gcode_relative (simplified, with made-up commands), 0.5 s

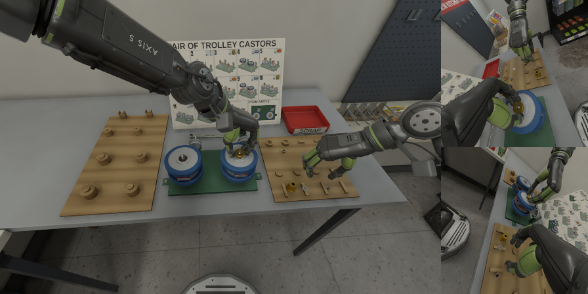R 380 -268 73, 0 0 -100, 28 96 0, 37, tips 15 20 124, 24 73 125, 6 73 125, -10 40 66, -21 39 60. L 421 -56 118, -9 -2 -100, -40 92 2, 22, tips 15 -22 124, 24 -60 125, 6 -58 125, -10 -43 56, -22 -42 51. Base. Head 0 48. Camera 101 -2 489, 67 0 -75, 0 -100 0

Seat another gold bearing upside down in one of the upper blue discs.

T1 G91 G1 X0.0 Y0.0 Z0.0 A0.0 B0.0 C0.0 S37.7
T2 G91 G1 X-0.8 Y0.7 Z-0.4 A0.0 B0.0 C0.0 S45.4
T2 M100 (thumb) -0.4 6.6 0.5
T2 M100 (index) 0.2 -16.1 0.4
T2 M100 (middle) -0.1 -22.8 -0.4
T2 M100 (ring) 0.1 3.4 6.6
T2 M100 (little) -0.4 1.6 4.6
